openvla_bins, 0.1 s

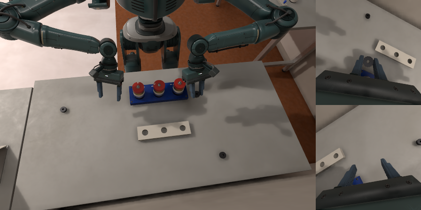R -211 -38 726, -12 84 54, -98 -19 8, 72. L 168 -50 710, 14 78 62, -93 31 -18, 28. Base. Camera 787, 3 -39 -92

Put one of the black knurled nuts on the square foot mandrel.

110 131 127 129 130 134 130 118 115 134 128 126 123 44 128 128 128
